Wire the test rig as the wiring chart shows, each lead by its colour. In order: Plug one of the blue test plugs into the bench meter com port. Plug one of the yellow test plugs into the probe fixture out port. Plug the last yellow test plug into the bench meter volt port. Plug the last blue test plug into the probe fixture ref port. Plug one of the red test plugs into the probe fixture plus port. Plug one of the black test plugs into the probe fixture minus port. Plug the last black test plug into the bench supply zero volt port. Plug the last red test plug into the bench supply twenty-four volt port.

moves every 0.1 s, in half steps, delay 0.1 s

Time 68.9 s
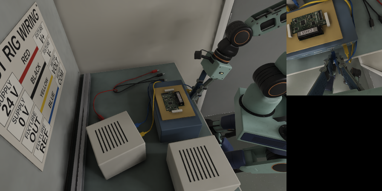C545 R550633383464593495485500599011e655533385

hold
hold
R490500500500500503500
R481502499499500504500
R477502498
R474502498499502504500
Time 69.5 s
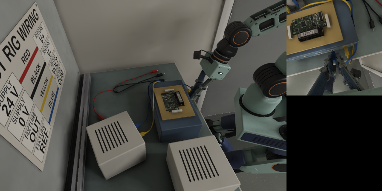C545 R549633383463593494485500599011e654532385

R480502498
R483502500
R488502499
R496502502500500503500
R499500502500500500500
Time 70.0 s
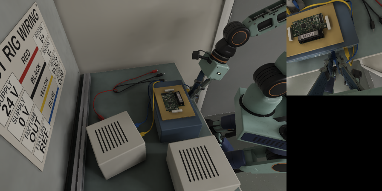C545 R548633383463593494486500599011e654532385

R502500501
R503500502
hold
hold
R503500502501500498515
